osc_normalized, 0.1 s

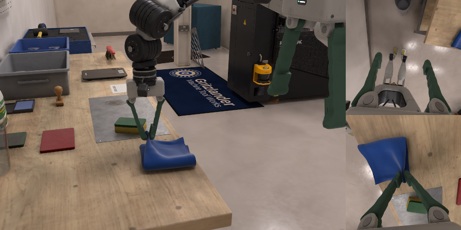R 571 -518 62, 0 5 -100, 100 -9 -1, 4. L 432 -33 316, 0 0 -100, 0 -100 0, 124. Camera 744 380 490, -25 -89 -37, -96 27 -1

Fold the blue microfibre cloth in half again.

[-0.010, 0.000, -0.027, 0.000, 0.000, 0.000, 0.99, 0.000, 0.000, 0.000, 0.000, 0.000, 0.000, -1.00]
